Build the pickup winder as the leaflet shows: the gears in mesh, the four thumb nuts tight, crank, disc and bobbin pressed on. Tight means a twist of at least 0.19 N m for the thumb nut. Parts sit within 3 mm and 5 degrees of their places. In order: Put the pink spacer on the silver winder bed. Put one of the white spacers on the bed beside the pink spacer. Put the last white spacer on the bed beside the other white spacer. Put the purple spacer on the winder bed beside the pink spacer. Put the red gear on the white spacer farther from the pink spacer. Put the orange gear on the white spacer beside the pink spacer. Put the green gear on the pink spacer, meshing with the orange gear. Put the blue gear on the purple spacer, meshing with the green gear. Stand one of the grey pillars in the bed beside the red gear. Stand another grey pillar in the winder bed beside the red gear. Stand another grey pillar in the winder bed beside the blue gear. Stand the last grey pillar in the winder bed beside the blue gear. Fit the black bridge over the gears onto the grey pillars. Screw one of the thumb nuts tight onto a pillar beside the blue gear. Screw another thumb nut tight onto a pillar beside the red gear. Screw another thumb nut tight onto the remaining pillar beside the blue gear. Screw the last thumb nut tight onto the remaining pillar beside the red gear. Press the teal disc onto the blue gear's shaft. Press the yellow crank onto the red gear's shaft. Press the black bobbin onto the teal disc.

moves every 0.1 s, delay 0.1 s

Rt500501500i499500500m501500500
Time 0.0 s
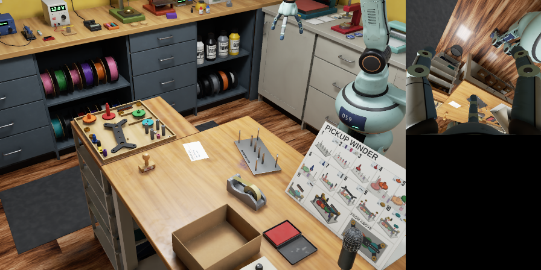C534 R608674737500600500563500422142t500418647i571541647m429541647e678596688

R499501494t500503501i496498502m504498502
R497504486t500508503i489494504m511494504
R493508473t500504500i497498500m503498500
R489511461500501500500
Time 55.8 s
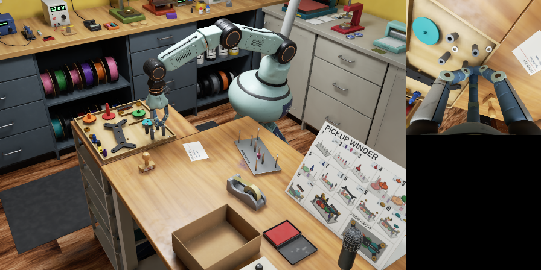C534 R460733615500600501554500416000t500493647i506503647m493504647e531650660

R507498490
hold
hold
hold
Rt500502499i495497497m505497497
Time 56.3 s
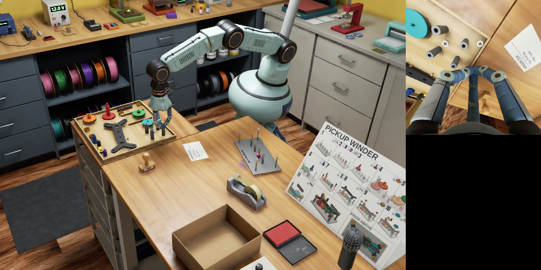C534 R461733612500600500554500416000t500493647i506503647m493504647e532650659

Rt500485505i512507504m488507504
Rt500458507i532519507m468519507
Rt500440503i554532503m444533502
Rt500444495i554531496m454527499
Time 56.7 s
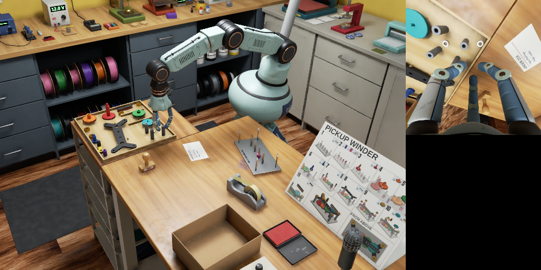C534 R461733612500600500554500416067t500454654i534520654m465520654e532650659

Rt500465493m470517495
Rt500483495m482510494
Rt500495498i507504497
Rt500497499m493504497
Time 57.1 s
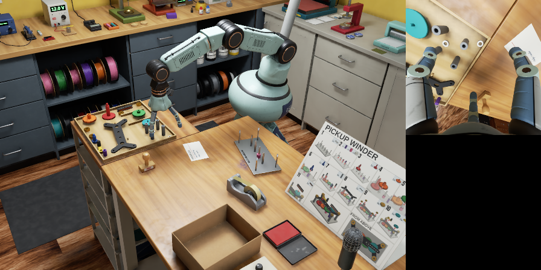C534 R461733612500600500554500416142t500419647i569540648m434538649e532650659

hold
R500504500
R499508500
R499513500t500501500
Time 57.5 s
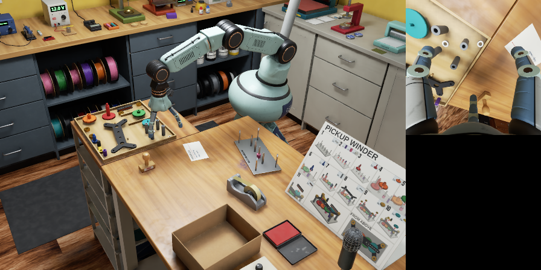C534 R461734612500600500554500416142t500417647i571541647m429541647e532650659

R499516500
R500518500
R499518499
R499519500
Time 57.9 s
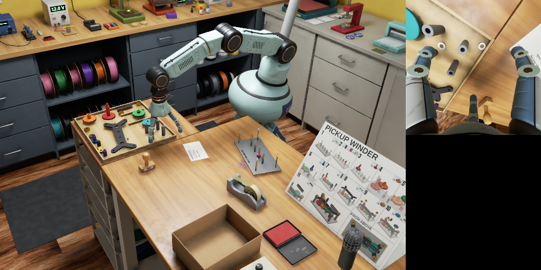C534 R461742612501600500554500416142t500418647i571541647m429541647e530654658

R499517500
R500509500
R500503500
hold
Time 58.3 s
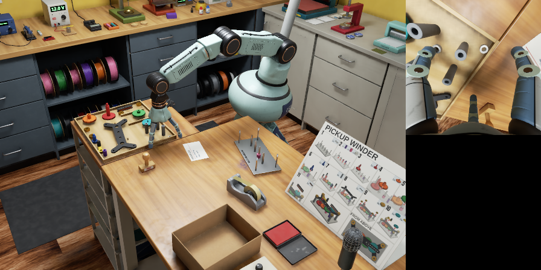C534 R461746612500600500554500416142t500418647i571541647m429541647e530657657

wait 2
R501503500
R502505499
R501505499
R500503499
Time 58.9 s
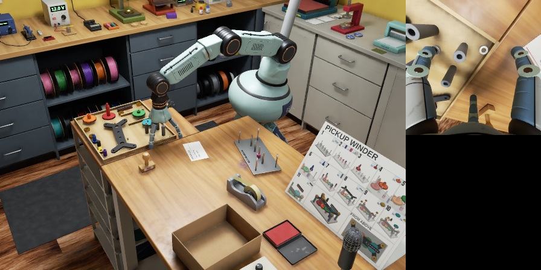C534 R461748612500600500554500416142t500418647i571541647m429541647e530657657

R500503500
R500502500
R500501500
hold
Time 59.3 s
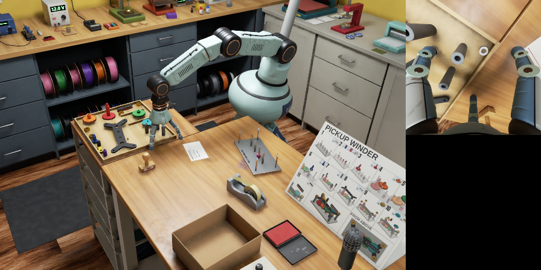C534 R461749612500600500554500416142t500418647i571541647m429541647e529658657

hold
R500500499
R501500498
R503500497
R504499496
R504500495
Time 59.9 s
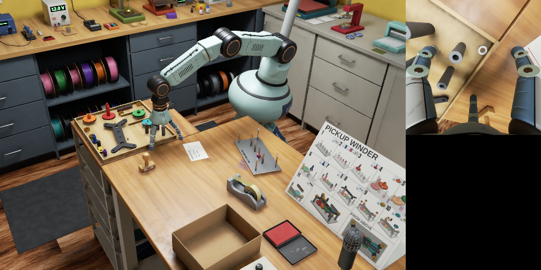C534 R462749611500600500554500416142t500418647i571541647m429541647e530657656

R503501495
R503501495
R503500495
R503500495
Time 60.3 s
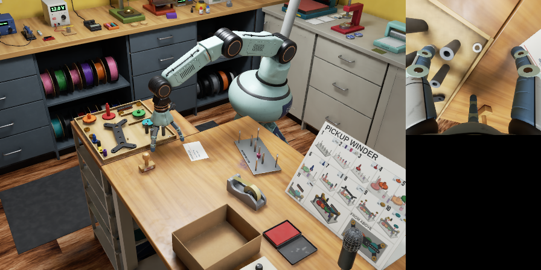C534 R463749609500600500554500416142t500418646i571541647m429541647e531658655

R504500496
R504500496
R504500495
hold
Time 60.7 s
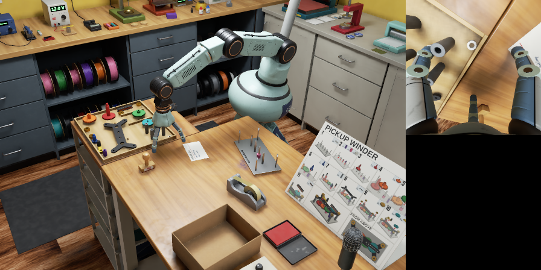C534 R465749607500600500554500416142t500418646i571541647m429541647e532657654

R501500499
R500497500
R500493500
R500491500
